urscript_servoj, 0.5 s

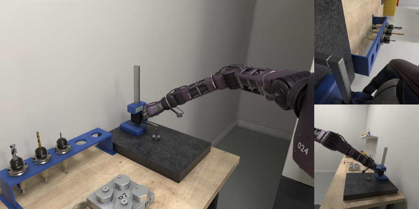R joints -14 86 -17 65 5 16 22, 434 -646 151, 46 -62 -63, 80 60 0, 0, tips 10 33 104, 14 45 106, 5 38 53, -8 36 47, -18 35 43. Torso joints 829. Camera 544 381 623, -15 -92 -36, -99 15 3
servoj([-0.2518, 1.4924, -0.2920, 1.1405, 0.0874, 0.2724, 0.3827])
rq_move(255)
set_thumb([0.010, 0.033, 0.104])
set_index([0.014, 0.045, 0.106])
set_middle([0.005, 0.038, 0.053])
set_ring([-0.008, 0.036, 0.047])
set_little([-0.018, 0.035, 0.043])
set_torso([0.829])

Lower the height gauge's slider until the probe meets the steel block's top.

servoj([-1.0406, 1.4716, 0.5186, 1.2764, -0.0033, 0.2069, 0.4528])
rq_move(138)
set_thumb([0.013, 0.007, 0.104])
set_index([0.013, 0.074, 0.104])
set_middle([0.005, 0.037, 0.062])
set_ring([-0.008, 0.034, 0.055])
set_little([-0.017, 0.033, 0.049])
